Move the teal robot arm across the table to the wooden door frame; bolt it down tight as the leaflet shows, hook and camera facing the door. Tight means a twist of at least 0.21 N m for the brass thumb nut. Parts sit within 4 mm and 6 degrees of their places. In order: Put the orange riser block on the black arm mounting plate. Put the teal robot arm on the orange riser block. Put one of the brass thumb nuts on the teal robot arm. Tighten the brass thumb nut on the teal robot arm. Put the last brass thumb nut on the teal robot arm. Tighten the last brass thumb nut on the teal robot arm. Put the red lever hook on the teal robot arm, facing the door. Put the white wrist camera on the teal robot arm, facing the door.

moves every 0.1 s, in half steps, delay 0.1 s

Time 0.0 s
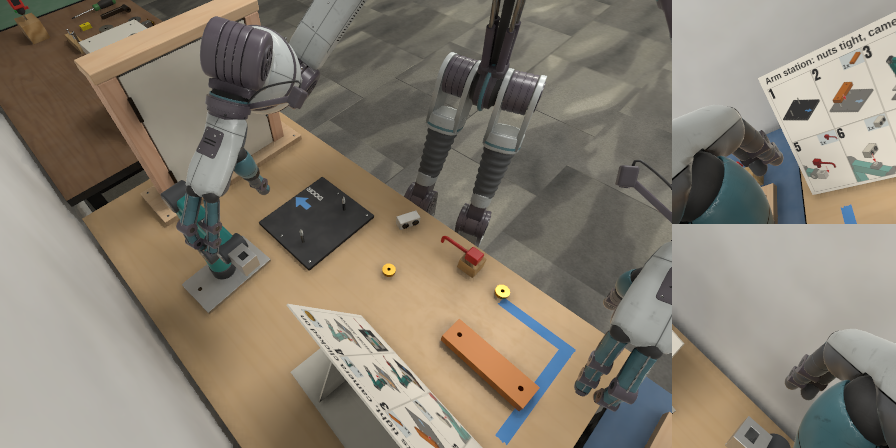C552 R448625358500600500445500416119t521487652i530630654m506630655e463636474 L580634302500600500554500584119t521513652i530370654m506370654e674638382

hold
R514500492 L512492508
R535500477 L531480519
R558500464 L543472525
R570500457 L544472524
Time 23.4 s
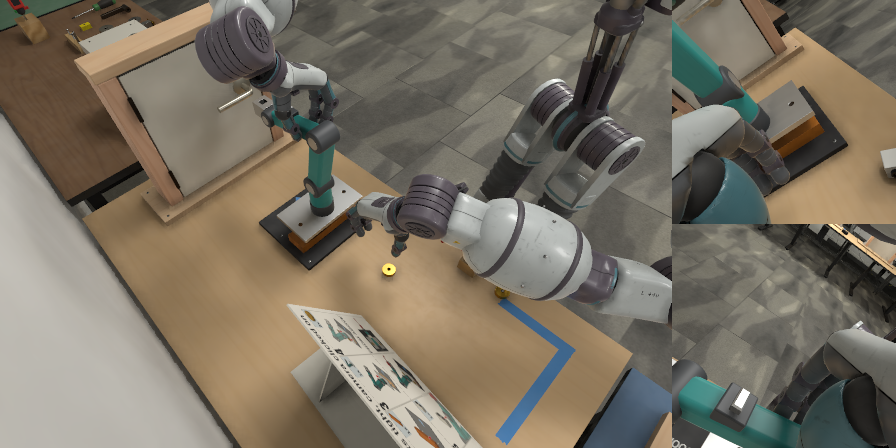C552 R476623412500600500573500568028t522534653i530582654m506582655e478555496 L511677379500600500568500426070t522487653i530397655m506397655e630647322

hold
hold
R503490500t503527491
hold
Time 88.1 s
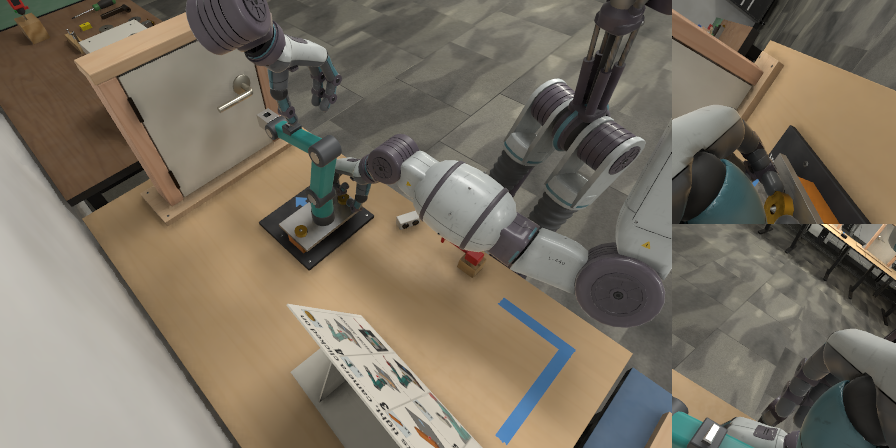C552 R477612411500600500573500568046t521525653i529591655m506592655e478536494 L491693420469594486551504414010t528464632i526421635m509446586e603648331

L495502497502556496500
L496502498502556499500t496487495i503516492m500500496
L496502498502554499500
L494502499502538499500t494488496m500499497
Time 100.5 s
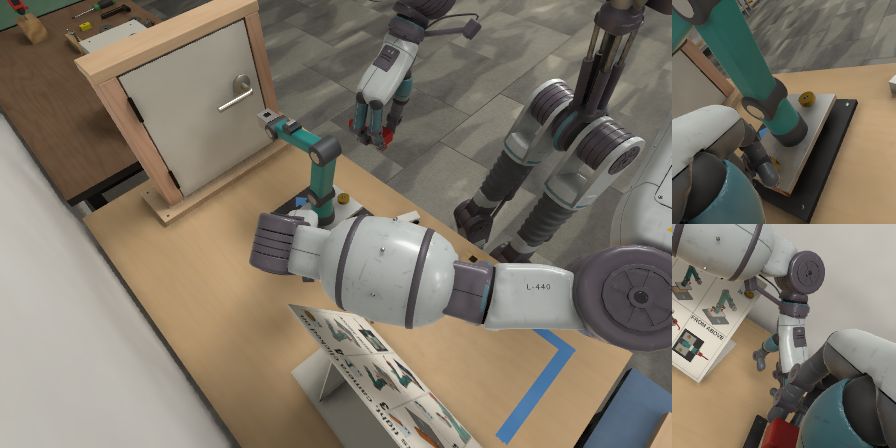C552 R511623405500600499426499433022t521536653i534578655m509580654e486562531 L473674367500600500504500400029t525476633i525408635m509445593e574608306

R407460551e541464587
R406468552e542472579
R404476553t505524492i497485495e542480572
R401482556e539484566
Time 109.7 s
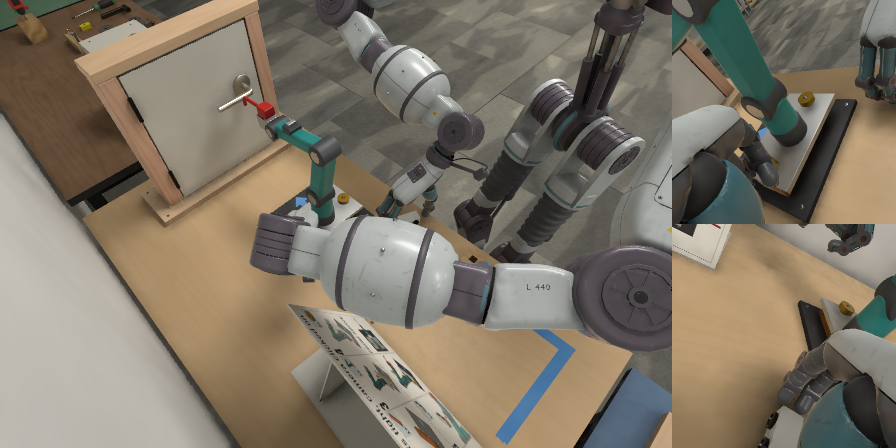C552 R533699409500600500405500468076t521510653i534606655m509606654e498613511 L473675367500600500504500400029t525476633i525408635m509445593e574608306

Rt500505500i500495500m500495500
Rt500504500i500495500m500495500
Rt500504500i500495500m500495500
Rt500504500i500495500m500495500
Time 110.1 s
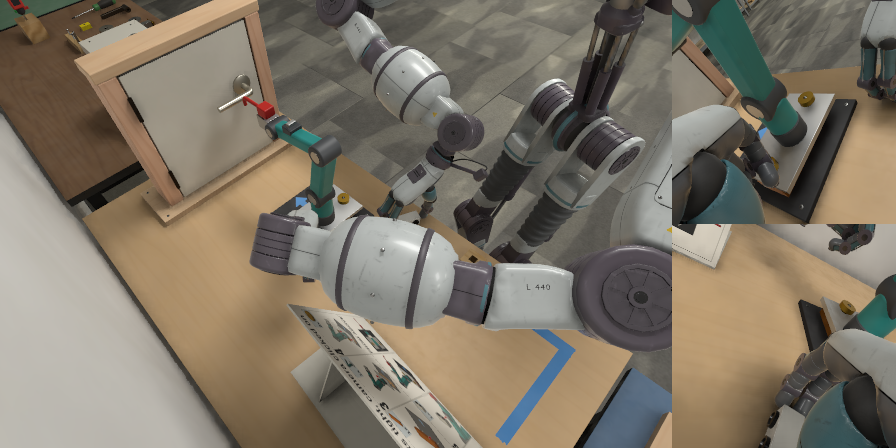C552 R533699409500600500405500468062t521517653i534599655m509600654e499613511 L473675367500600500504500400029t525476633i525408635m509445593e574608306

Rt500504500i500495500m500495500
Rt500504500i500495500m500495500
Rt500499500i500499500m500495500
Rt500507499i500497499m500497499
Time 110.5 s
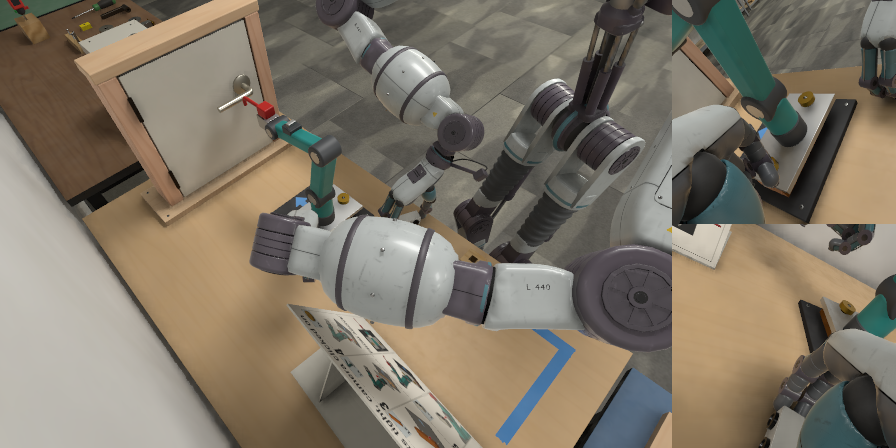C552 R533699409500600500405500468053t521520653i534594655m509594654e499613511 L473675367500600500504500400029t525476633i525408635m509445593e574608306

R500498500t501517498i499493499m499494499
R500490500t502525495i499489498m499491497
R500470500t502523496
R500454500t502524496i499487498m500488497e489482499
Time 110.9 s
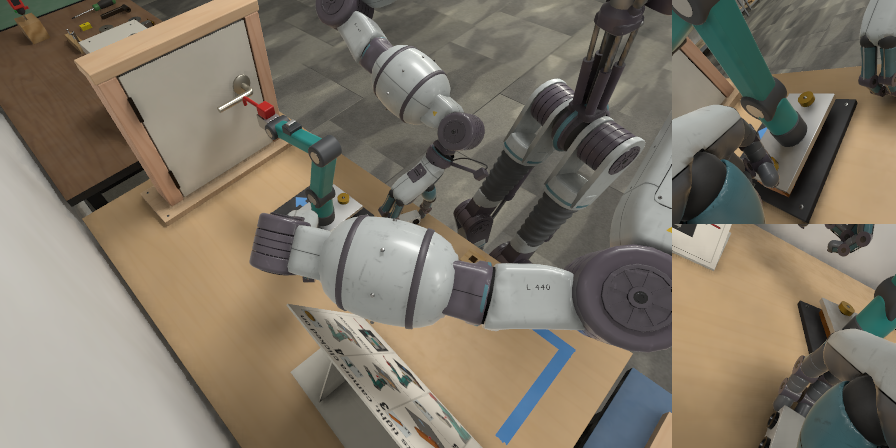C552 R532698409500600500405500468050t522522653i533593654m509593654e499613512 L473675367500600500504500400029t525476633i525408635m509445593e574608306

R500448500e488478497
R500456500e490482497
R500474500t501524495
hold
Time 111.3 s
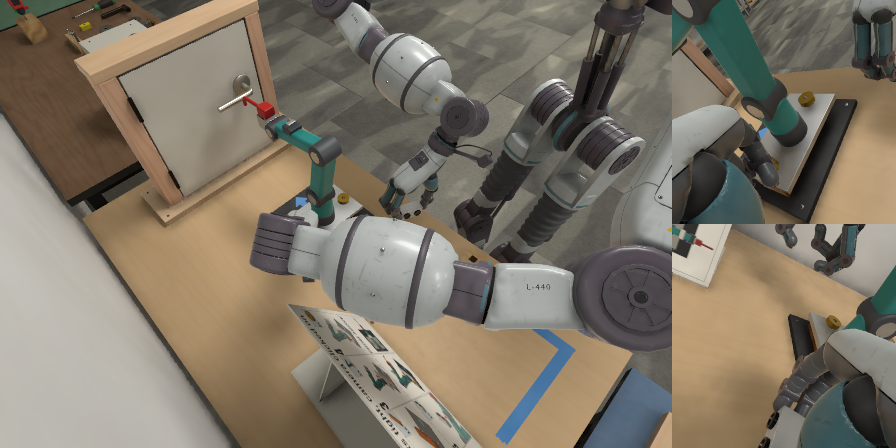C552 R532688409500600500405500468050t522522653i534593654m509593654e496609512 L473674367500600500504500400029t525476633i525408635m509445593e574608306

hold
R500498500
R500492500
R494462499500492500500
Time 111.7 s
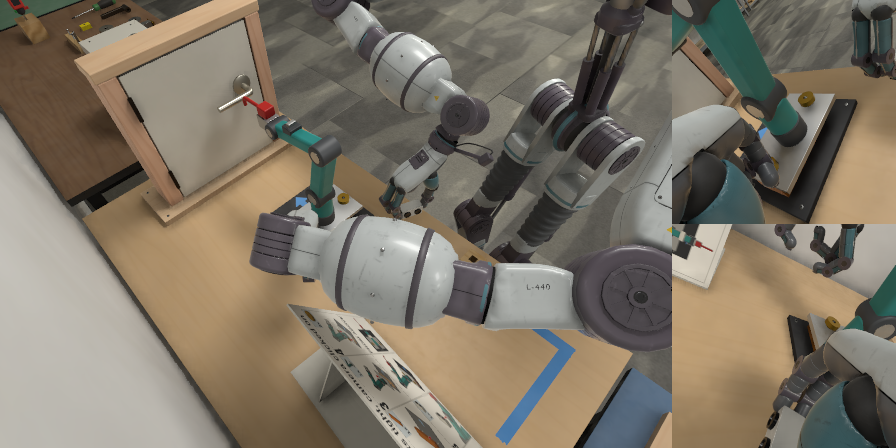C552 R533688409500600500405500468050t521522653i534593654m509593654e496609512 L473675367500600500504500400029t525476633i525408635m509445593e574608306

R487430500501482502500e474446516
R476408501501466502500e463410534
R471408505502454499500e464388554 L500500500
R466414509500446497500e473380572
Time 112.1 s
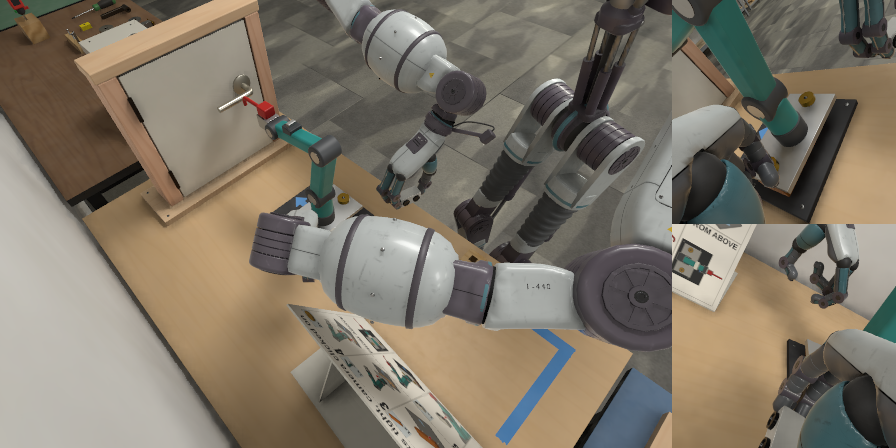C552 R529674409499600500412499453050t521522653i534593654m509593654e492599515 L473674367500600500504500400029t525476633i525408635m509445593e574607306

R463420509499444498500e483380578
R463426509499442498500e493384577
R463432509499442498500e500388574
R463436509500444497500e507390566
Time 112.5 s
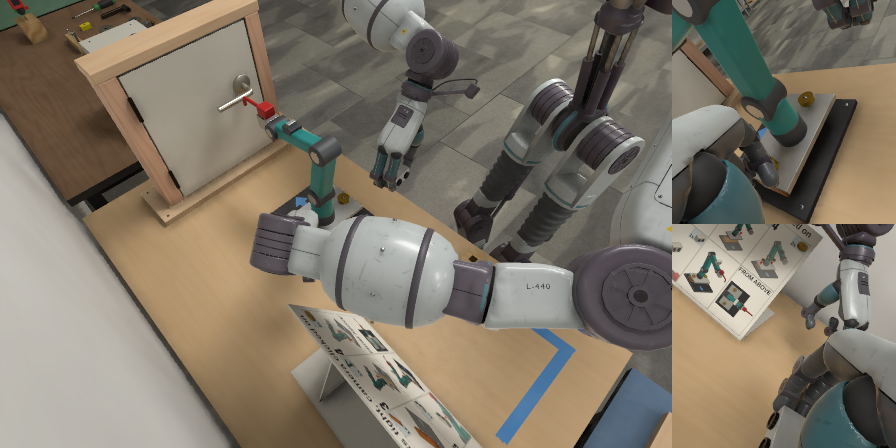C552 R523658411499600501437500422050t521522653i534593654m509593654e488575529 L473675367500600500504500400029t525476633i525408635m509445593e574608306

R462436507500444497500e509390557
R461434508500444497500e512386544
R463438511500444497500e512384534
R462440510500446497500e513398523
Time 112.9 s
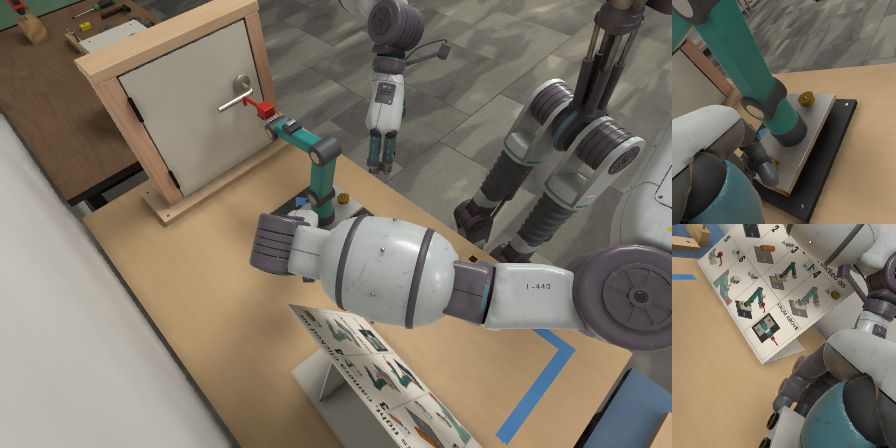C552 R515645413499600501472501404050t521522653i534593654m509593654e489553540 L473675367500600500504500400029t525476633i525408635m509445593e574608306

R464444506499448496500e510404510
R466452502499454496500e505404491
R467458501499458498500
R467462501500462500500e504444489
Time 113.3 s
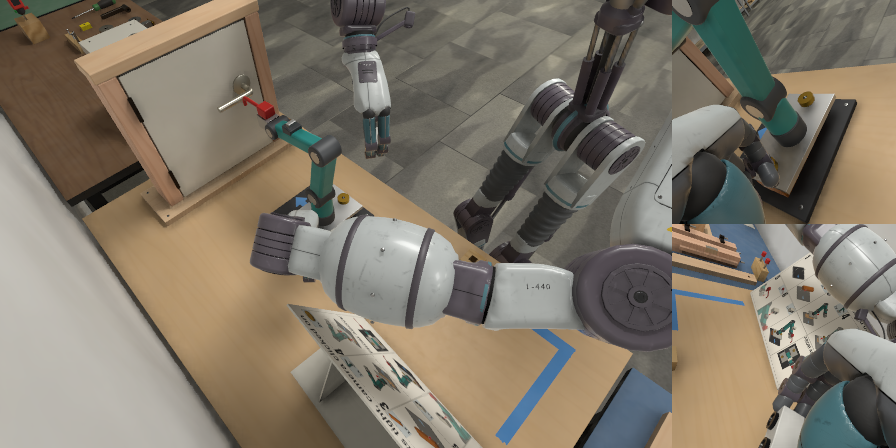C552 R509635414500600500507500400050t521522653i534593654m509593654e491534543 L473675367500600500504500400029t525476633i525408635m509445593e574608306

R468468502502460499500e502498503
R470470504502456499500e500544516
R469468506500452497500e497556512
R466468509500450497500t503524495
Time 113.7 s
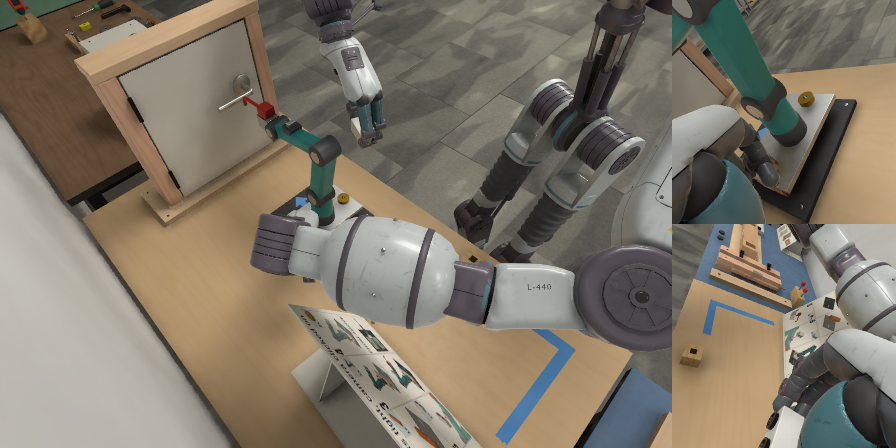C552 R503628415499600500536500407050t521522653i534593654m509593654e492530543 L473674367500600500504500400029t525476633i525408635m509445593e574608306

R464468506502446499500
R464472503502444499500
R466476502502444499500e479512458
R465482505502444499500e478506453
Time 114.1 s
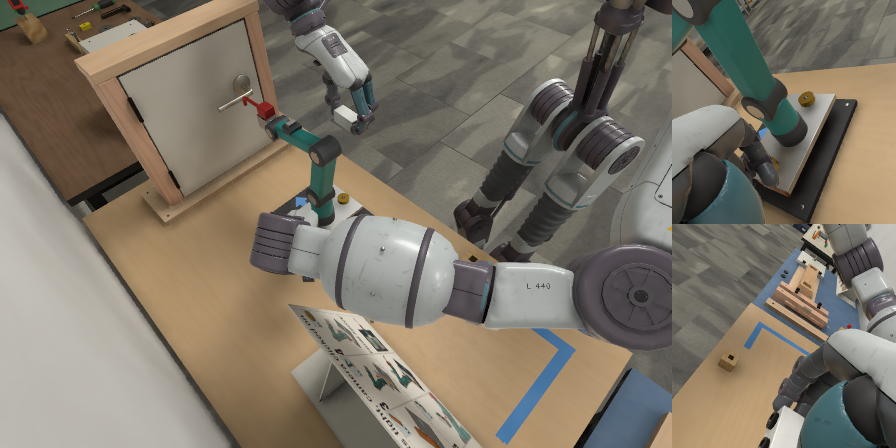C552 R496621416500600499568500426050t522522653i534593654m509593654e490538541 L473674367500600499504500400029t525476633i525408635m509445593e574608306

R464484506502444499500e476502447
R464488506503444500500e476504445
R464490506503444500500e477502442
R464490503503444500500e480500439
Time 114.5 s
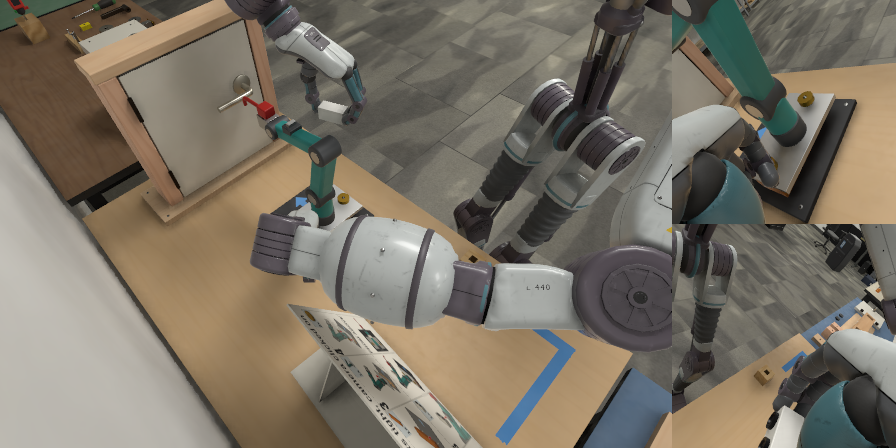C552 R490618418500600499589499454050t522522653i534593654m509593654e486539532 L473675367500600500504500400029t525476633i525408635m509445593e574608306

R464496506503444500500e481500438
R462498507504444502500e483498440
R461498508502444503500e484496441
R462500507504444502500e487492442
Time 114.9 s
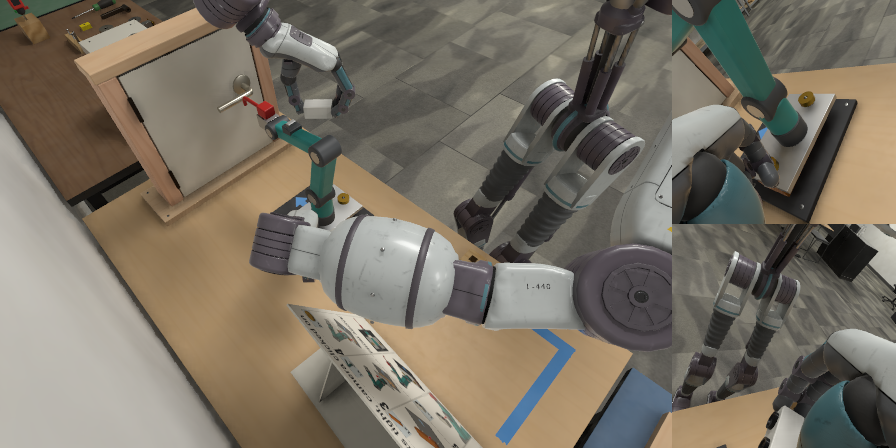C552 R482617419501600499600499497050t522522653i534593654m509593654e482539521 L473675367500600500504500400029t525476633i525408635m509445593e574607306

R462500507504444502500e490480442
R464498506502442503500e491480443
R462502507502442503500e491488451
R463504509503444500500e492494455
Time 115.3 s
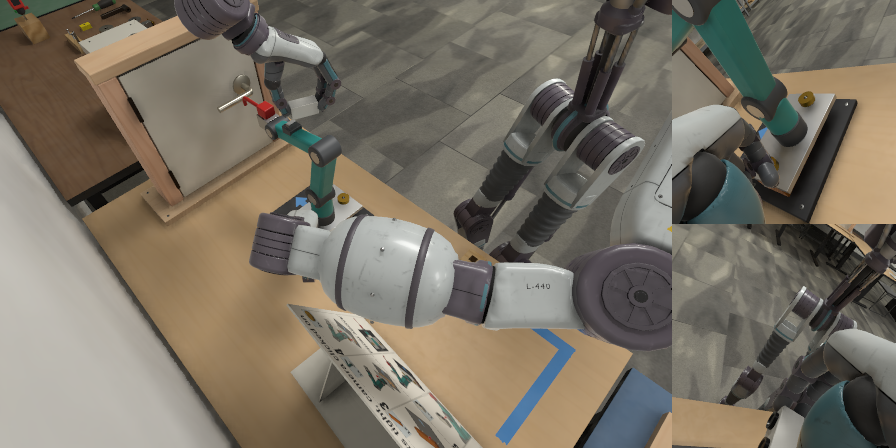C552 R474616421501600499593500536050t522522653i534593654m509593654e480537511 L473675367500600500504500400029t525476633i525408635m509445593e574607306

R465508507504450502500e496496463
R471514505502458503500e496500470
R480516503502470503500
R490512503
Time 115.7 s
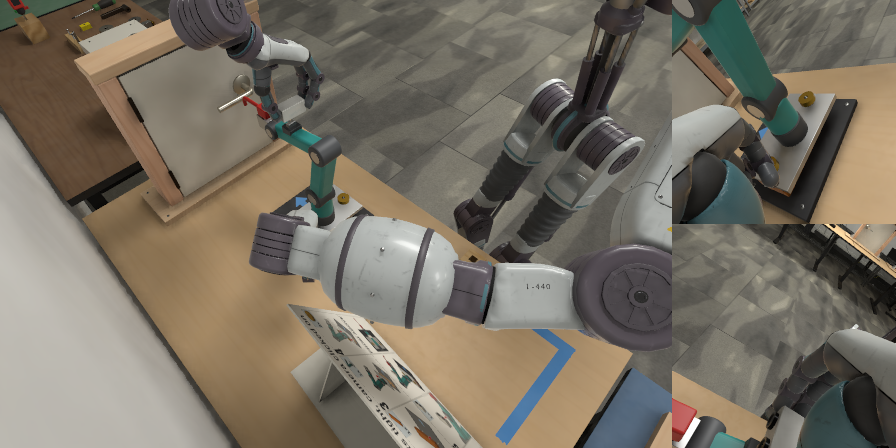C552 R468618422501600499576500565050t522522653i534593654m509593654e479536503 L473674367500600500504500400029t525476633i525408635m509445593e574607306

hold
hold
R501502502
hold
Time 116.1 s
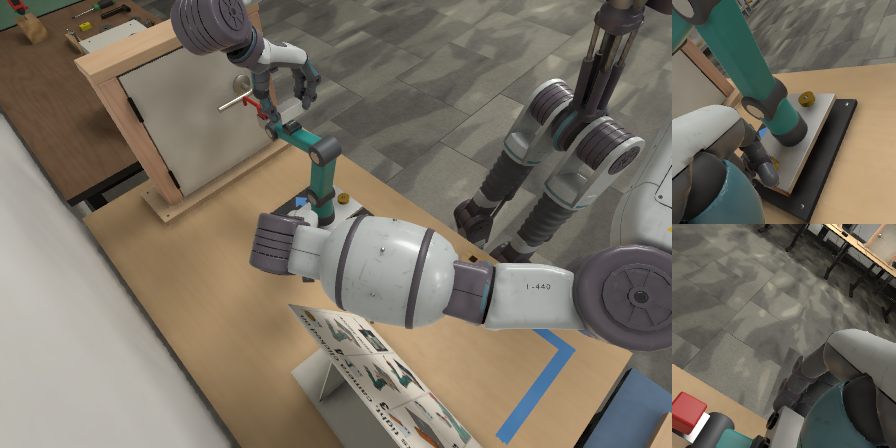C552 R467619422500600500574500567050t522522653i534593654m509593654e479537502 L473674367500600500504500400029t525476633i525408635m509445593e574608306

hold
R499508498498500501500
R499516498497502500500
R500522500497502500500
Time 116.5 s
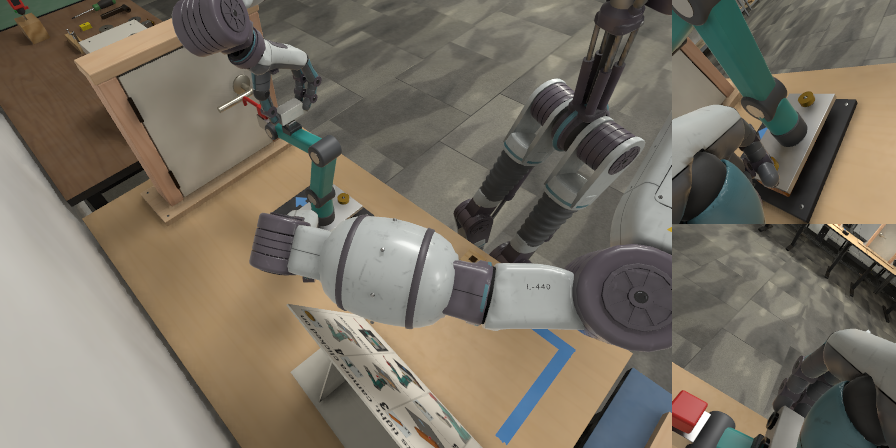C552 R467619422500600500574500567050t522522653i534593654m509593654e479537502 L473674367500600500504500400029t525476633i525408635m509445593e574608306

R500522500
R502522499
R500522500
R500514500
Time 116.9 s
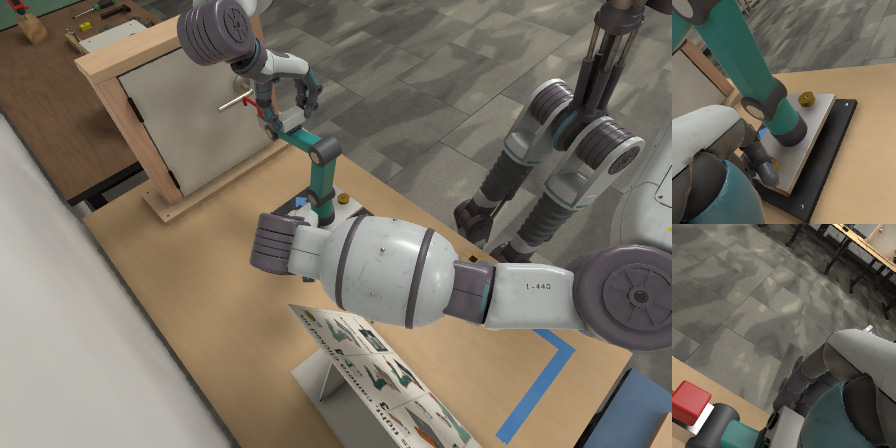C552 R467624422500600499575501566050t522522653i534593654m509593654e478540502 L473674367500600500504500400029t525476633i525408635m509445593e574608306

hold
hold
hold
R500506500e500494500
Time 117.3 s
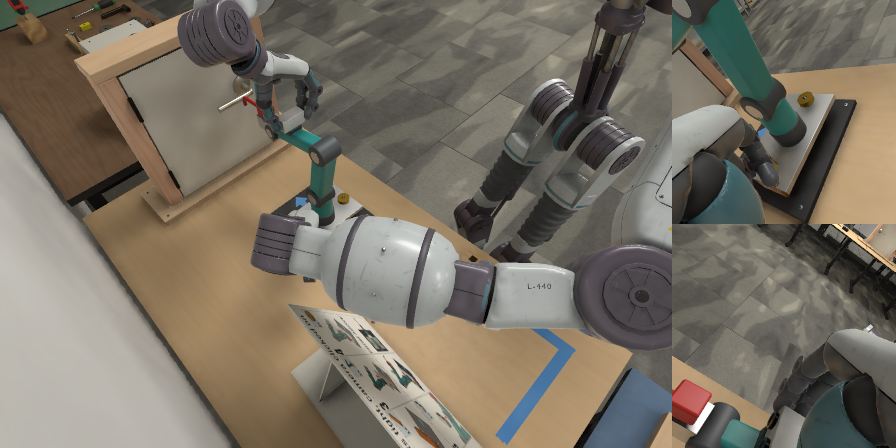C552 R467624422500600499575501566050t522522653i533592654m509592654e478540502 L473675367500600500504500400029t525476633i525408635m509445593e574608306

R500502500
R500500500
hold
hold
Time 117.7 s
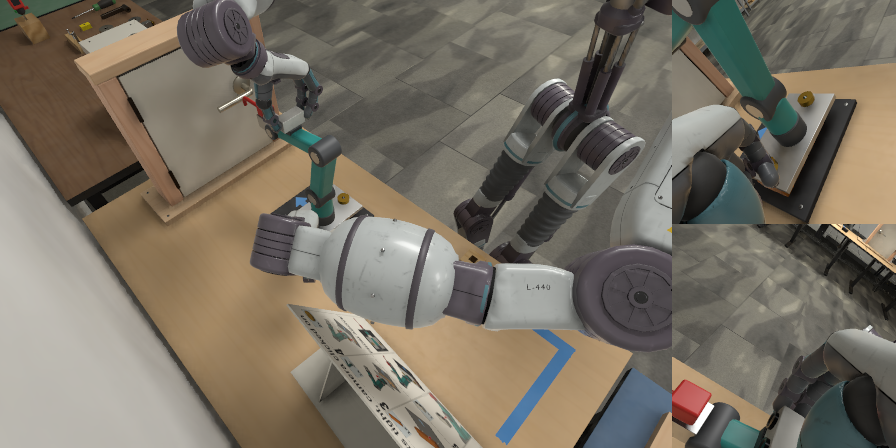C552 R467624422500600499575501566050t522522653i534592654m509593654e478539502 L473675367500600500504500400029t525476633i525408635m509445593e574608306

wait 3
R500502500t500512498i500494499m499494498
Rt500499500i500499500m500499500
Ri500501500m500501500
hold
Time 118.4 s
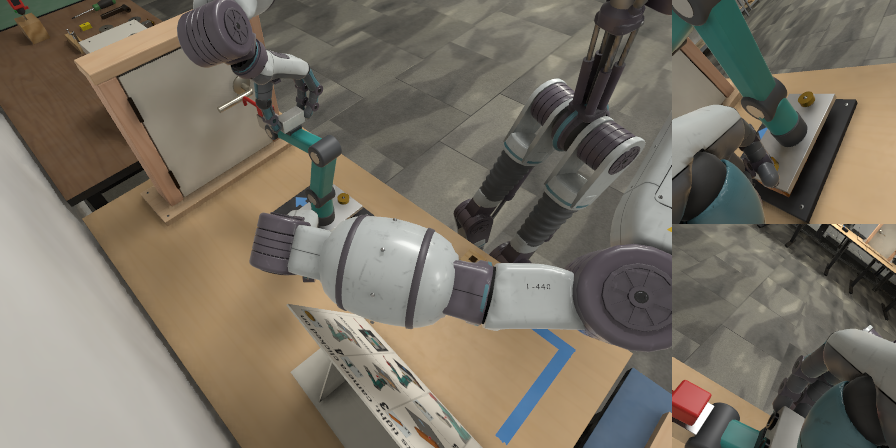C552 R467624422500600499575501566053t522520653i534593654m509593654e478539502 L473674367500600500504500400029t525476633i525408635m509445593e574608306

Rt500501500i500501500m500501500
Rt500499500i500501500m500501500
R500502500t500496500i500505500m500505500
R500492500t500492500i500510500m500510500
R500460500i500508500m500508500
R500422500t500496500e506460508
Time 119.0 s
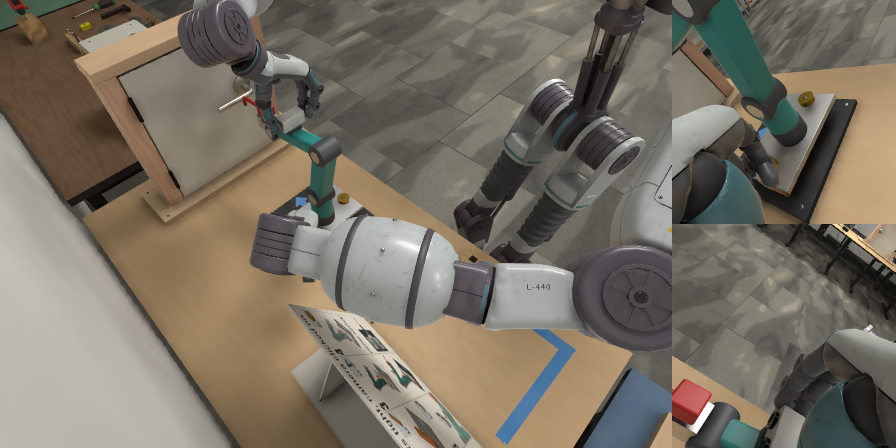C552 R467624422500600499575501566060t522517653i534597654m509597654e478539502 L473674367500600500504500400029t525476633i525408635m509445593e574608306

R502396499t500499500e507446509
R504394499e509438505
R503412500t500501500e512432498
R498434501e510438497
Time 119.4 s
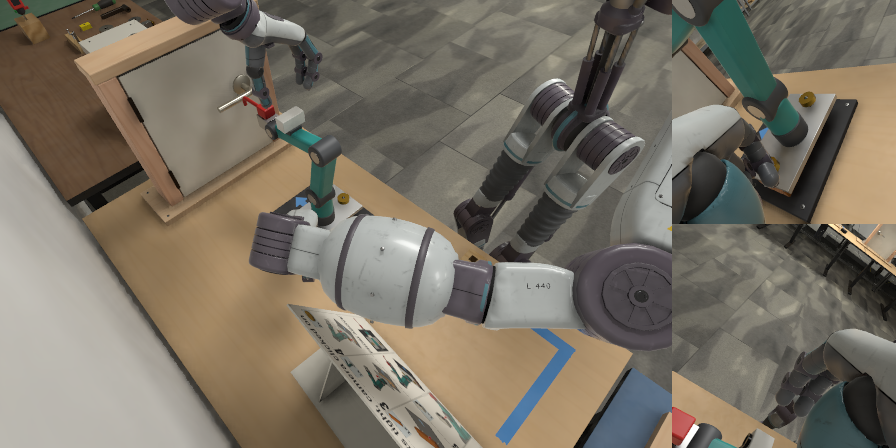C552 R468606422500600498575501566071t521512653i534603654m509604654e480530504 L473674367500600500504500400029t525476633i525408635m509445593e574608306

R497464500
hold
hold
hold
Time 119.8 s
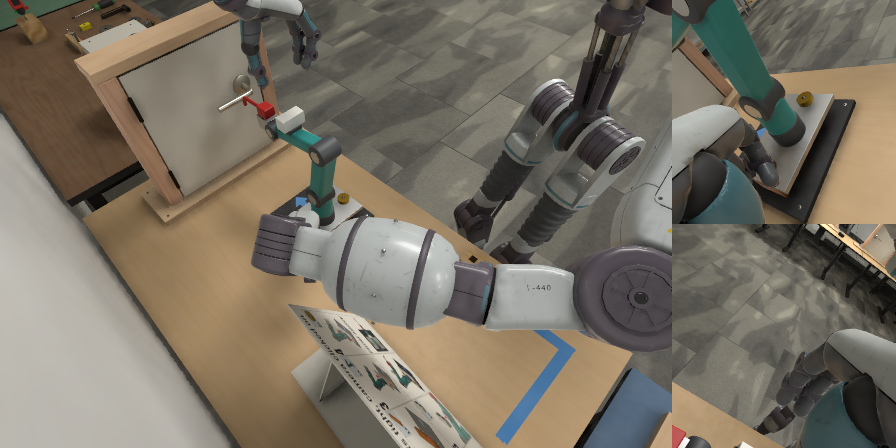C552 R468597422500600499575501567070t521513653i534603654m509604654e481522504 L474675367500600500504500400029t525476633i525408635m509445593e574608306

hold
hold
hold
hold
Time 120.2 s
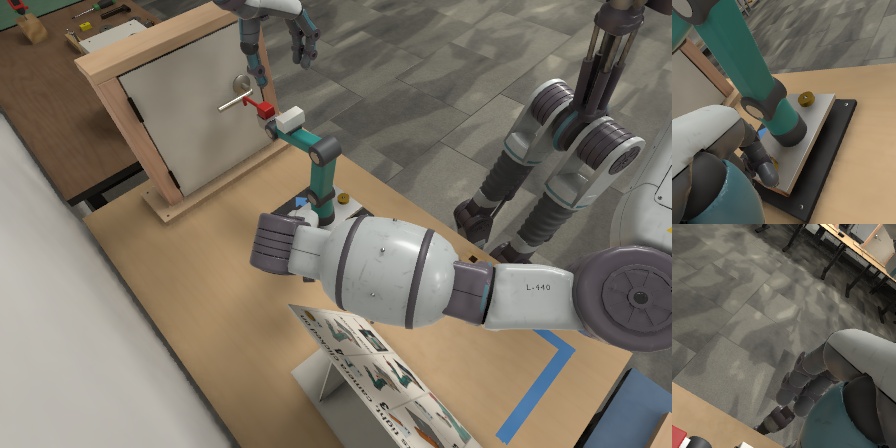C552 R467597422500600499575501566070t521513653i534603654m509604654e481522504 L473675367500600500504500400029t525476633i525408635m509445593e574608306

hold
hold
hold
hold
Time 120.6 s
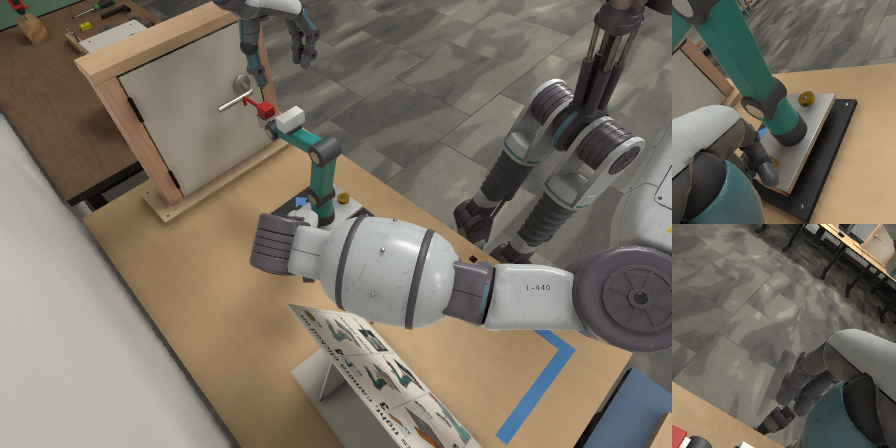C552 R467597422500600499575501566070t521513653i534603654m509604654e481522504 L473675367500600500504500400029t525476633i525408635m509445593e574608306

hold
hold
hold
hold
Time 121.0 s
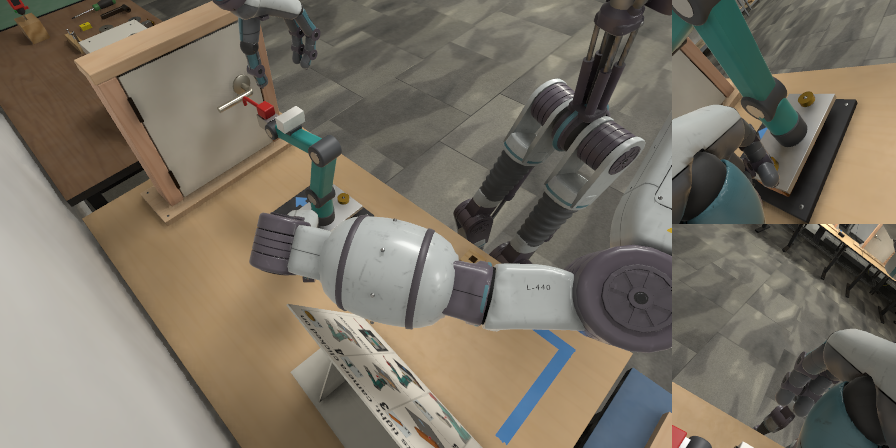C552 R467597422500600499575501566070t521513653i534603654m509604654e481522504 L473674367500600500504500400029t525476633i525408635m509445593e574608306

done
